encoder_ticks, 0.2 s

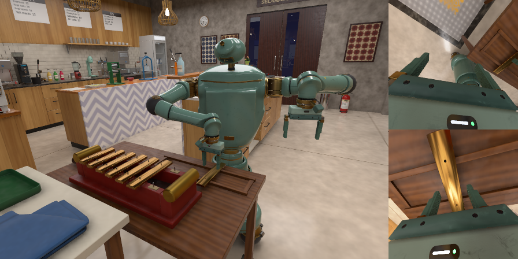R joints 95 25 -102 109 106 -94 134, 441 -70 66, 0 -1 -100, -35 -94 1, 63. L joints 116 63 -94 113 138 -117 90, 467 299 242, -1 -1 -100, 0 -100 1, 110. Torso joints 228. Base. Camera 1352 42 555, -93 -20 -32, -20 98 -3
3131,2330,889,3286,3255,980,3578,63,3368,2760,981,3339,3620,722,3073,110,228,0,0,2048

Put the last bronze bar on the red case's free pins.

3097,2323,879,3264,3214,999,3570,63,3368,2760,981,3339,3620,722,3073,110,228,0,0,2048
